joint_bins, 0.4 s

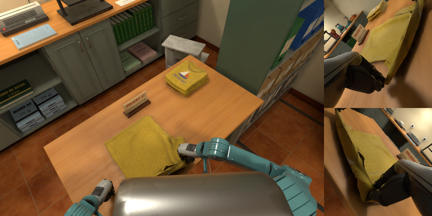R joints 9 43 -24 137 32 -72 15, 379 -172 44, 4 3 -100, 83 55 5, 0, tips 21 36 124, 21 51 126, 3 43 124. L joints 18 53 -37 136 32 -64 26, 381 171 42, 5 -4 -100, -83 56 -6, 0, tips 14 -47 123, 22 -52 126, 3 -44 124. Torso joints 284. Base. Camera 89 29 880, 56 -22 -80, -43 -90 -5

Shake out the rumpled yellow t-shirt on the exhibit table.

118 131 124 133 121 127 129 0 128 128 128 128 128 128 128 128 128 120 130 123 132 123 125 129 1 128 128 128 128 128 128 128 128 128 128 128 128 128
